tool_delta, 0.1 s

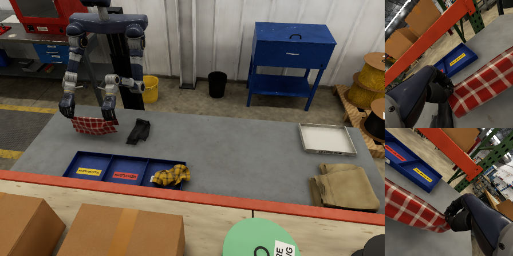R -766 1034 1179, -2 98 -18, -12 -18 -98, 0, tips 15 49 120, 21 59 126, 4 57 124, -12 53 122, -28 55 109. L -533 1035 1151, -2 98 -18, 12 18 98, 0, tips 17 -47 122, 22 -58 126, 4 -53 123, -12 -51 121, -28 -53 110. Base. Camera 1183, -1 70 71, 100 2 0

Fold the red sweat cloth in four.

R499508500499500500500t505529482i499476489m501490495r500500500l500500500 L499494500501500499500t504469480i497524489m501507497r500499500l500500500 B500500500
